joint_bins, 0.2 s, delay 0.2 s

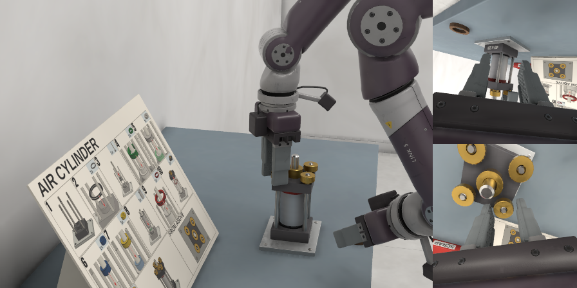R joints -26 56 24 60 0 40 -14, 509 26 138, 0 0 -100, -65 76 0, 35. L joints 4 52 64 95 -32 -80 -20, 350 91 80, 66 -48 -58, 59 81 0, 42. Torso joints 889. Base. Camera 173 1162 633, 34 -87 -35, -93 -37 1

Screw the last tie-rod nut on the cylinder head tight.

128 126 129 130 128 127 88 0 128 128 128 128 128 128 128 114 128 128 128 128
